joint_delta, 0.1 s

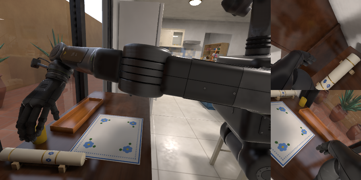R joints 80 58 -64 128 63 -79 47, 454 -179 907, 0 0 -100, 94 35 0, 96, tips 15 -12 123, 21 106 124, 4 106 125, -13 107 122, -28 104 102. L joints 104 12 -98 38 65 -107 113, 665 264 918, 0 0 -100, 4 -100 0, 91, tips 15 6 124, 21 -100 125, 4 -100 125, -12 -101 122, -28 -100 105. Torso joints 205. Base. Camera 331 531 1145, 21 -94 -28, -97 -23 6

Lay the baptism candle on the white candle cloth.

R500500500501500500500500t500500500 L459483501444484530511499t500500500i500500500m500500500r500500500 B500500500
